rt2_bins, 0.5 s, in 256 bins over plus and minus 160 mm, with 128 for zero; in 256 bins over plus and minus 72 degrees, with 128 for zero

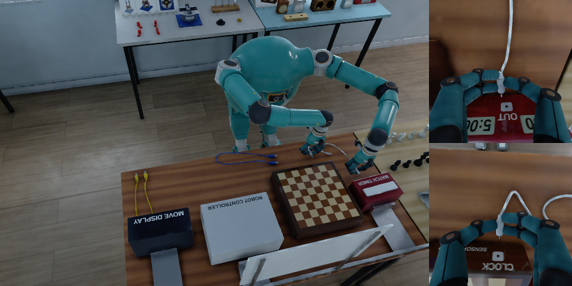R 430 95 31, 2 0 -100, -9 100 0, 6, tips 0 -13 129, 12 10 130, -12 10 131. L 573 256 33, 2 0 -100, 8 100 0, 6, tips 0 13 129, 12 -10 130, -12 -10 130. Base. Camera 1158 -575 1178, -60 16 -78, 23 97 2

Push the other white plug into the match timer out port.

0 133 128 128 127 128 128 255 128 131 126 128 126 126 128 125 127 131 130 127 128 128 128 255 128 124 126 128 131 126 128 131 126 128 128 128
